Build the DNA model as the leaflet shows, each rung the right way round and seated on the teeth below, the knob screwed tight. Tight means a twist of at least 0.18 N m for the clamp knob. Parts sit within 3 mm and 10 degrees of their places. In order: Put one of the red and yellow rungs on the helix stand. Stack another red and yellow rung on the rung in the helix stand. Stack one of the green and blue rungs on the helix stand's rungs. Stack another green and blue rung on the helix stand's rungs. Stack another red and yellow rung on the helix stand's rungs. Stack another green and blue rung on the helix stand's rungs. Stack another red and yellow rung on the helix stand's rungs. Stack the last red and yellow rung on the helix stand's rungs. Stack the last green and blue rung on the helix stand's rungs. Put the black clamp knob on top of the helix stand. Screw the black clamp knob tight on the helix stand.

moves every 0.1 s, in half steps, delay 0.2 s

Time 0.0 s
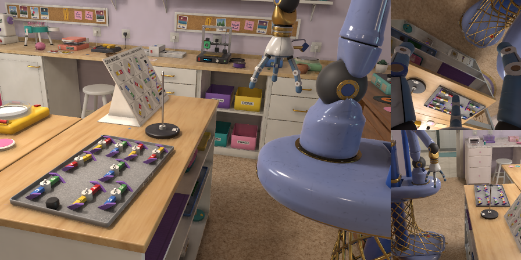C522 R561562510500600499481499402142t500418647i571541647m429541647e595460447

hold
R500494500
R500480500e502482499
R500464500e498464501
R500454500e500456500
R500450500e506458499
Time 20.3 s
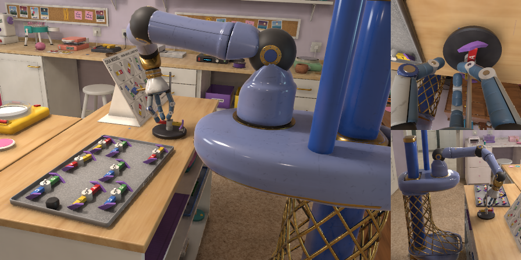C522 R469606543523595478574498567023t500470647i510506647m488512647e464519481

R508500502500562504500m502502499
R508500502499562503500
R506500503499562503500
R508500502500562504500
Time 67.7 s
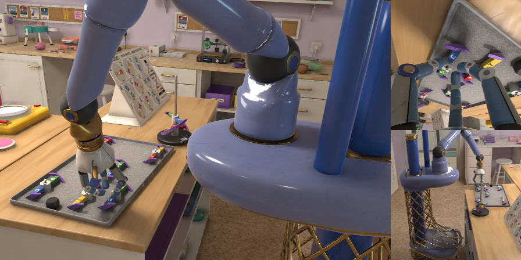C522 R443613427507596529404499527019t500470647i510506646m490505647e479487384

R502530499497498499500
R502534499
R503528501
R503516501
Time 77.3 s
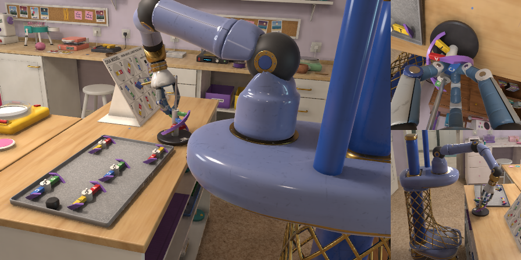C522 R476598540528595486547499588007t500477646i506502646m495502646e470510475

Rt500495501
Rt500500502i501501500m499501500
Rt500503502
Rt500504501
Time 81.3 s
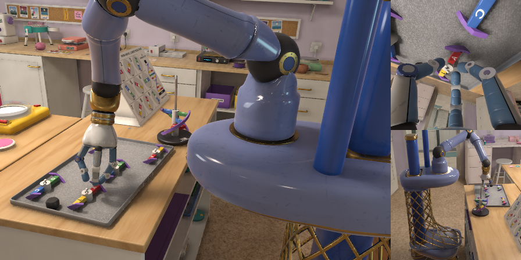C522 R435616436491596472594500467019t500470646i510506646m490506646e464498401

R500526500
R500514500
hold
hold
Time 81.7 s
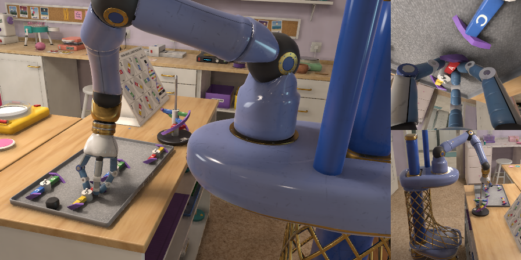C522 R434621436491596472594500467019t500470646i510506646m490506646e462502402

hold
R500500500t500501500i498499500m502499500
Rt500504500i496498500m504498500
hold
Rt500504501i496498500m504497500
Rt500504501i496498500m504498500
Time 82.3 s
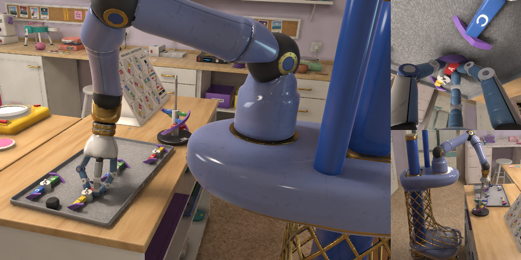C522 R435621436490596472594500467013t500473646i508504647m493504647e462502402

R500496500t500504501
R500482500t500501500i498499499m503499499
R500464500t500509496i487493491m513493491e512478489
R500450500t500518491i477487482m523487481
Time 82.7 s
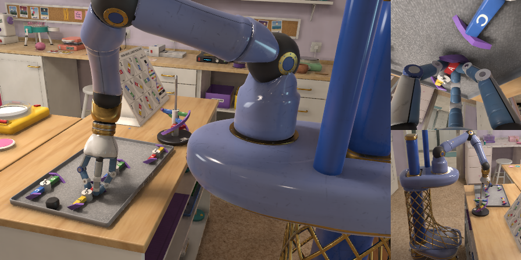C522 R435619436491596472594500467010t500476648i507504648m493504648e463500402

R502448499t500524487i471484475m529484474
R500468500t500522488i472485476
R499488498t500522489m528484476
hold
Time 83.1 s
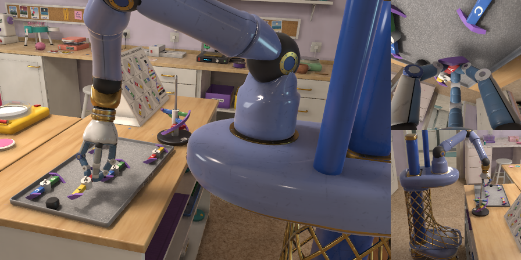C522 R435610436490596473594500467006t500478646i505502646m495502646e466493400

hold
R508486521500496500500
R516468544500490500500
R524454565497474499500e496482541
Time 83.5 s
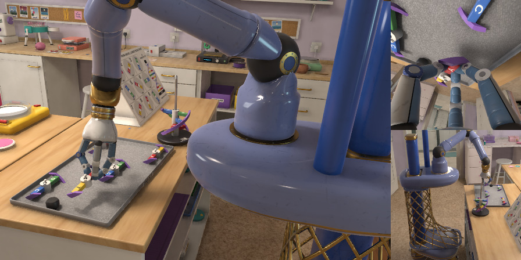C522 R436607439491596472595500469006t500478646i505502646m495502646e466493401

R527446579497458499500e492486553
R528440588496446500500e491486565
R530438591495438499500e492488567
R530436591496436498500e496490565
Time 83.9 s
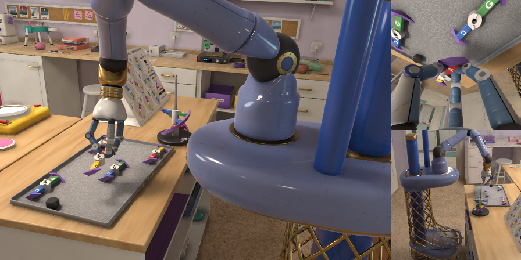C522 R441597454499595469600500496006t500478646i505502646m495502646e465488413

R527436586496436498500e500490560
R529436587495436496500e501492557
R532438588495436496500e503492554
R532440583496436498500e506492547
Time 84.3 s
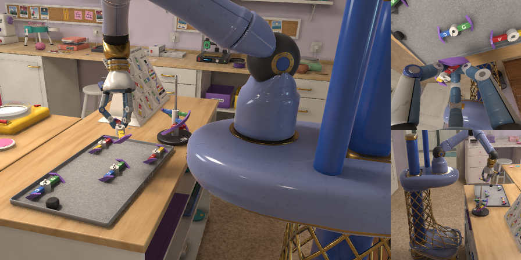C522 R448582474516594470590499544006t500478646i505502646m495502646e465486426

R532438583498434497500
R532438583497436495500
R534440582499438494500
R533442585500436496500
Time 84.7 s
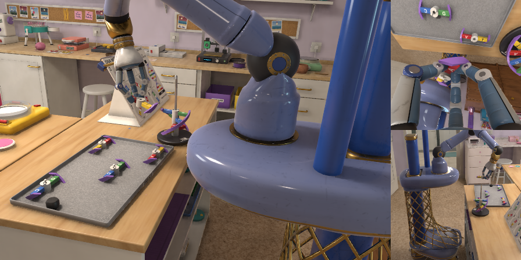C522 R456568493531593479558499581006t500478646i505502646m495502646e467483436

R531446586500436496500
R533456589500436496500
R537468592501438495500e511492526
R539480595501446495500e507500533
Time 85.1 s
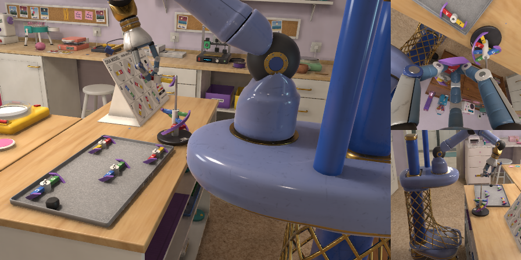C522 R464557513540592495513499599006t500478646i505502646m495502646e471480444

R535490593502460496500e508506542
R528504572502478499500
R520514546
R511524524
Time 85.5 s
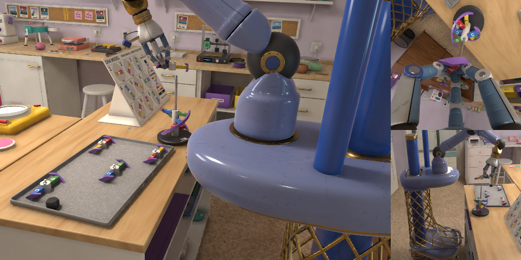C522 R472554534542591508482499598006t500478646i505502646m495502646e473481453

R505530509
R501520502
hold
hold
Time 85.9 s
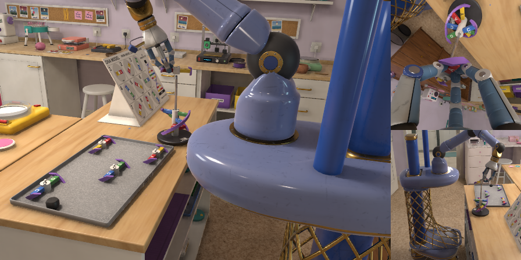C522 R473559536542590509482499598006t500478646i505502646m495502646e472483456

hold
R501504502502498496500
R499506503503498494500
R498508501502498496500
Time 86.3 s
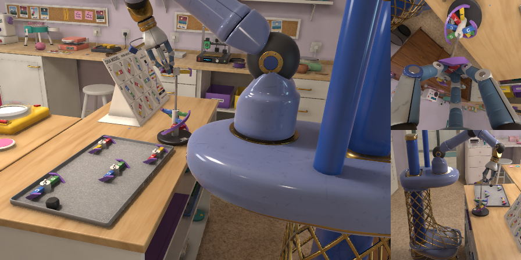C522 R473560536542590510481498598006t500478646i505502646m495502646e472484455

R500508500
R500504500
hold
R500500500
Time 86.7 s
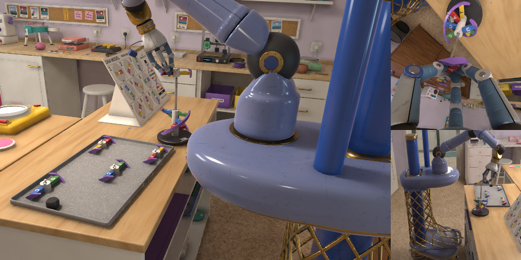C522 R473561536544589511481497598006t500478646i505502646m495502646e471485455

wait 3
R501502497
R501508497
R500512500
R500508500
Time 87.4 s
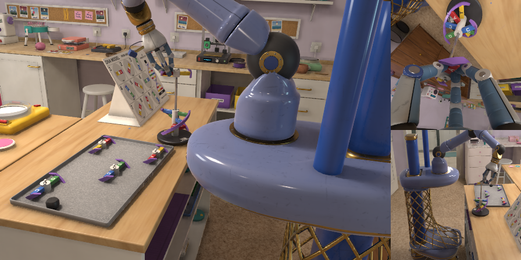C522 R473562536544589511481497598006t500478646i505502646m495502646e471485455

R500502500
hold
hold
hold
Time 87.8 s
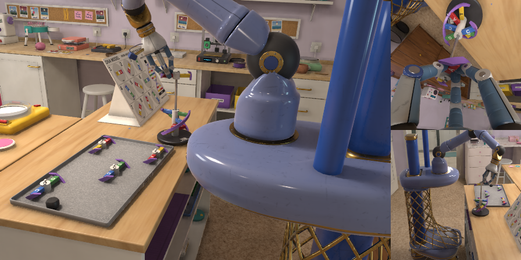C522 R473563536544589511481497598006t500478646i505502646m495502646e470485455

R497500499498500501500
R498510501
R498520501
R498516501
hold
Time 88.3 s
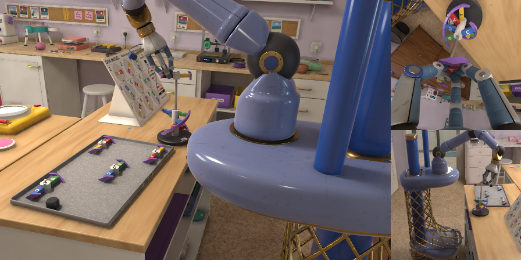C522 R473565536544589510481498598006t500478646i505502646m495502646e470486456

hold
hold
R500526500
R500554500
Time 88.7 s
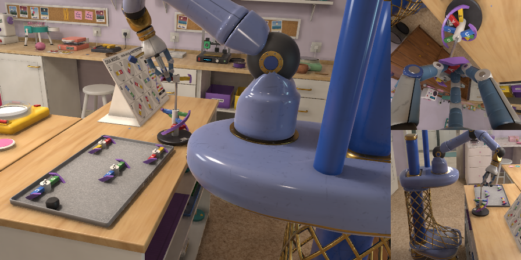C522 R473566536544589510481498598006t500478646i505502646m495502646e470487456

R499578503
R501592502499498503500
R502580499e484540509
R501558497
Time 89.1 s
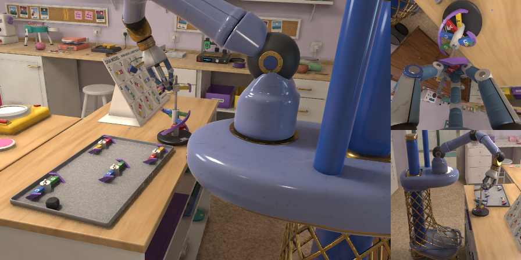C522 R473580536544589510480498598006t500478646i505502646m495502646e467494459

R499538498
R500522500
R501512502500508500500
R500506504500514500500
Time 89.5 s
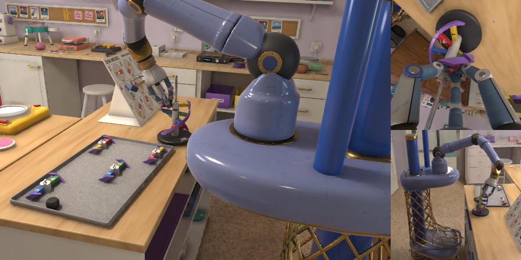C522 R473592536543590510480498598006t500478646i505502646m495502646e465499460

hold
hold
hold
Rt500491500i505504501m495504501
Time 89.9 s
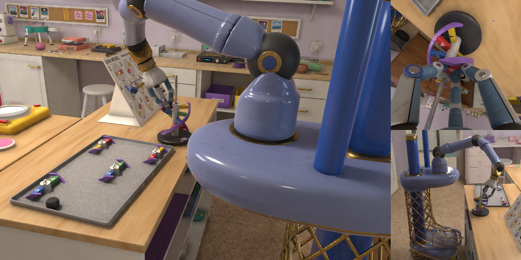C522 R473593536543590508486498599006t500478646i505502646m495502646e465501462

Rt500488500
Rt500489499
Rt500492499m497502500
Rt500501501i503501501
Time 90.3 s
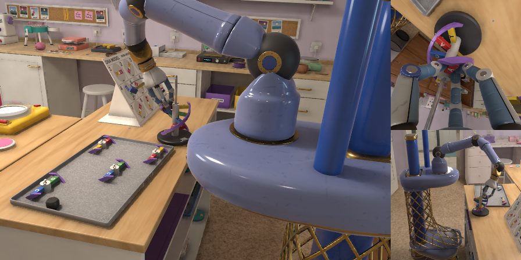C522 R473593537543590507486499599016t500470645i508505646m492505647e465501462

Rt500504501i502500500
Rt500506501i501500500
Ri501500500
hold
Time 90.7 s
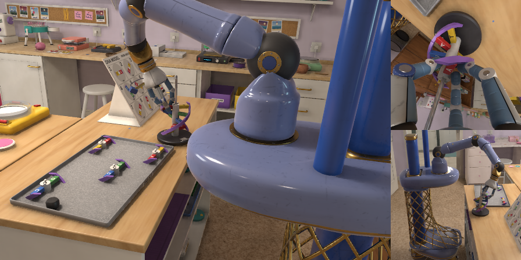C522 R473593537543590508486498599020t500469646i510506647m490506646e465501462

Rt500502500
Rt500503499i502499500
Rt500504499
R500496500
R498478501
R493460495500502500500t500502499
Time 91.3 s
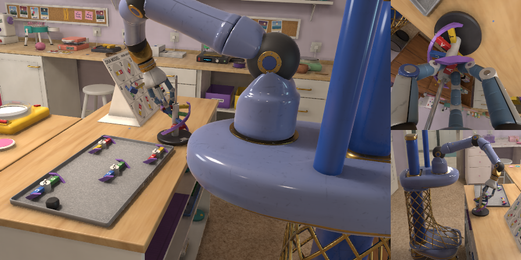C522 R473593536543590508486498599017t500473646i510506646m490506646e465501462

R473460465500510500500t500499499
R449472435499522503500t500496501i499501500
R438486420499538503500t500495502
R437496419499552503500t500496502
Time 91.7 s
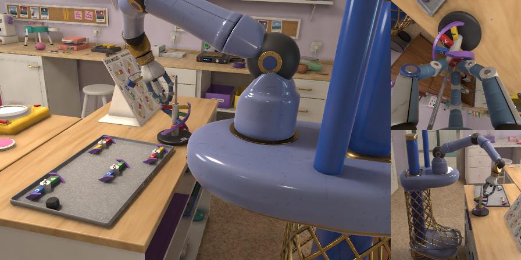C522 R467585529543590504494498600017t500474645i511505647m490506646e465496456

R437502419500558504500
R436504417499558505500e489510476
R433508416499560505500
R432512414500560504500
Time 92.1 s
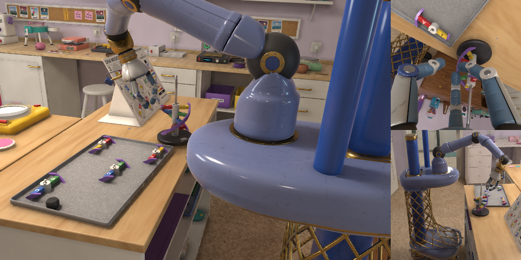C522 R453585510538592488535498594020t500470647i511506646m490506646e462498450

R439516415500558504500
R440520412500560504500
R439526415502560503500
R440530417503560505500e490506450
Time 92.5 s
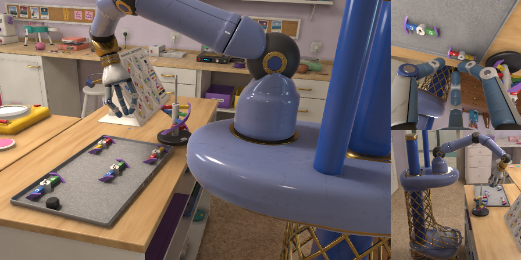C522 R440587493528593476568498574020t500470647i511506646m490506646e461498443

R441530418503560505500e492504449
R441528418504558502500
R439528418504558502500
R439526418504558502500
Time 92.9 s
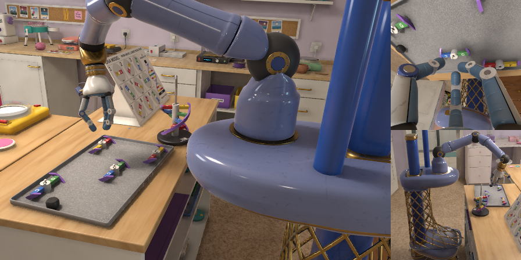C522 R425595472512594469595499531020t500470647i511506646m490506646e459499432

R440526419505558501500
R441530421505556501500e501512437
R445540425504546502500e498524444
R454550436503532501500
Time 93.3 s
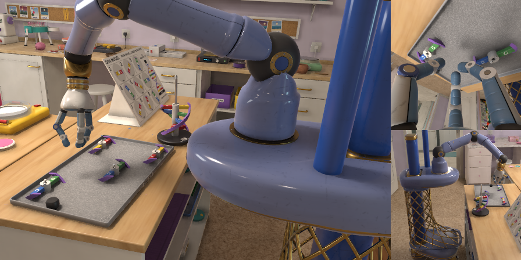C522 R412600456499595470600499493020t500470647i511506646m490506646e459501420

R473552465501518502500
R488546486
R497526499
hold
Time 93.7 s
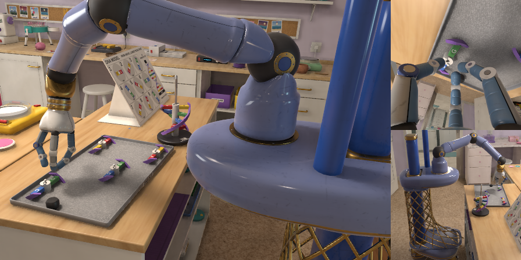C522 R404611445493596472596499472020t500470647i511506646m490506646e457508415

hold
hold
R500516500
R500532500502498499500
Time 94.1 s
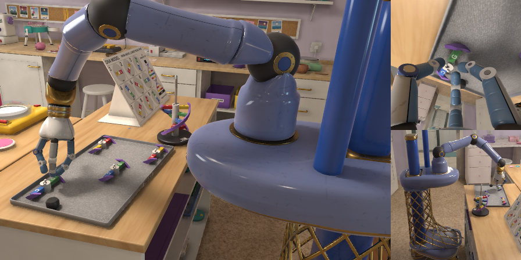C522 R403613445492596472596500472020t500470647i511506646m490506646e457508415

R499536503
R501530502
R501516502
R500504500
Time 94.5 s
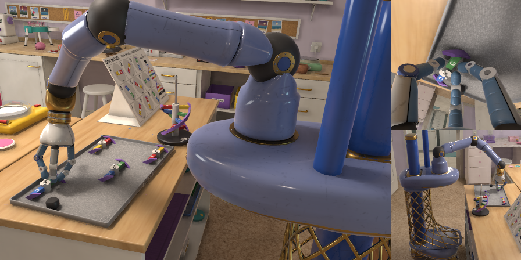C522 R403619445493596472596499473020t500470647i511506646m490506646e456513416

R500500500
Ri500499500
Rt500503500i498499500m502499500
Rt500505500i496498500m504498500
Rt500505500i496498500m504498500
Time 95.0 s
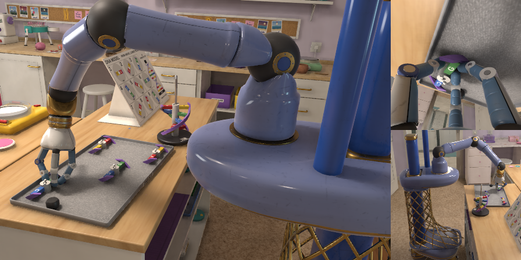C522 R404621445493596472596499473019t500471647i510506646m490506646e456513416

Rt500505500i496498500m504498500
Rt500505500i496497500m504498500
Rt500501500i498499500m502499500
R500496500t500509496i489493492m512493492
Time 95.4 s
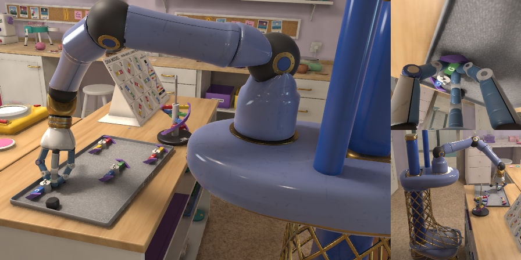C522 R404621445493596472596499473010t500476647i507504647m493504648e456513416

R500484500t500517492i479488484m522488483
R501466497t500524488i473484476m528484475e506480490
R502450499t500522488e507472489
R502446499t500522488i473485477e508468491
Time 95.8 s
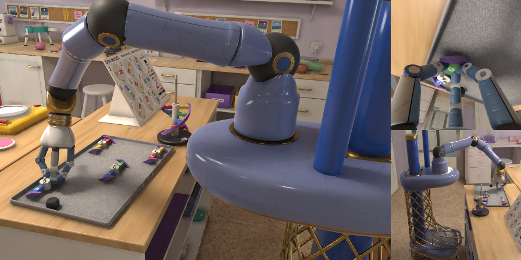C522 R404617445493596473596500473006t500478646i505503646m495503646e456511415

R500466500m527485477e505480497
R500488500t500522489e502496499
hold
hold
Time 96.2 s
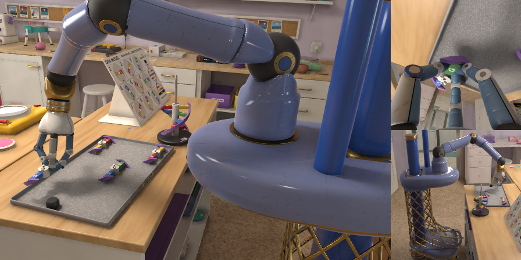C522 R404609445493596473596500472006t500479646i505503646m495503646e458506414

R513486515498498501500
R526472533498492501500
R536458551499474498500
R544452560499456498500
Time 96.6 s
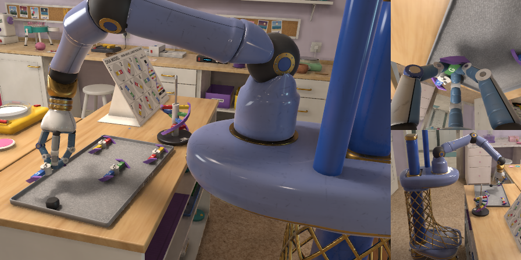C522 R406606448493596472597500475006t500479646i505503646m495503646e458504416

R547452561499446498500
R546452559499440498500e504482535
R544452556499438498500e504486530
R544452553499440498500e507482528
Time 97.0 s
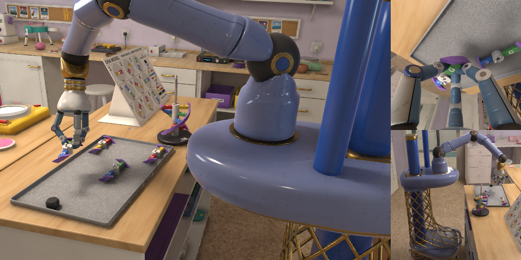C522 R417596462504596471599500513006t500479646i505503646m495503646e459498424

R545452555499440498500e509480527
R546452556499438498500e508480526
R546452556499438498500e509480520
R545456555499438498500
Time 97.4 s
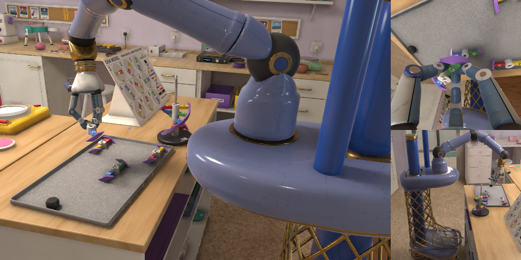C522 R427585474517595476583500556006t500479646i505503646m495503646e461494430

R547454554499438498500
R546454552501440497500
R544454553501438497500
R543456551501440497500
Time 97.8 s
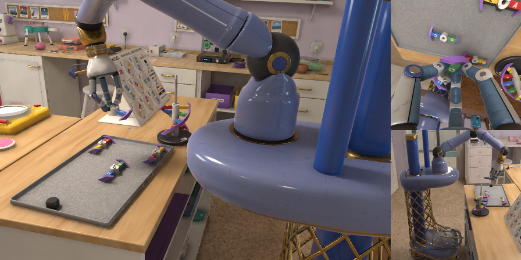C522 R438575486527595486548500588006t500479646i505503646m495503646e464487433

R543454551501440497500
R542454552501440497500
R545454555501438497500
R545458555501438497500e531462501
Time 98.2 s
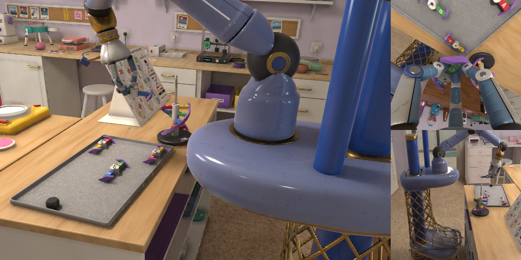C522 R448565498531595499504500600006t500479646i505503646m495503646e470479435

R546462556502438499500e532462503
R547466558502438499500
R551474561502440499500
R552482562502442499500
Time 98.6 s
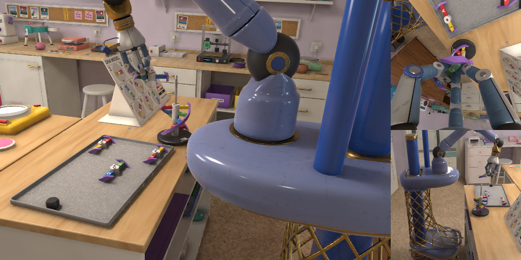C522 R460556514528595516452499588006t500479646i505503646m495503646e477470437

R555486568502452499500
R555494568502464499500
R543504554502478499500
R526514533
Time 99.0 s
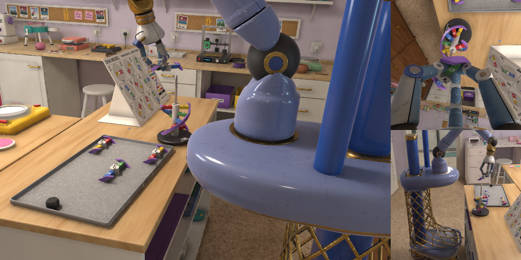C522 R470554527522595524428499569006t500479646i505503646m495503646e486464443

R514524517
R509528508
R504516502
R500504500
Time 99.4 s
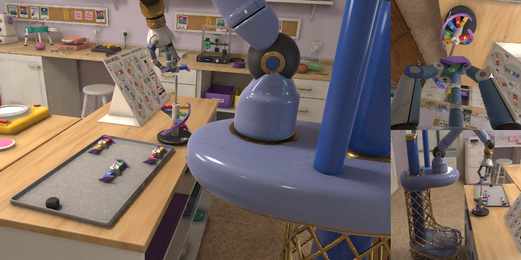C522 R474559532521595525426499567006t500479646i505503646m495503646e485465447

hold
hold
R500508500502506499500
R498514501503512498500
R498510501503508498500
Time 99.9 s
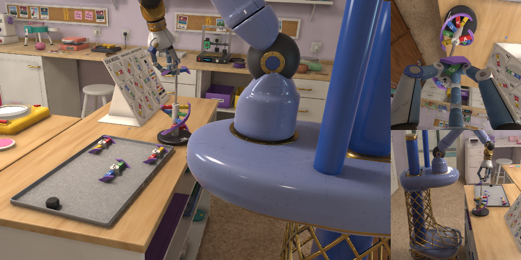C522 R474560532522594525426499567006t500479646i505503646m495503646e484466447

hold
hold
hold
R500506500
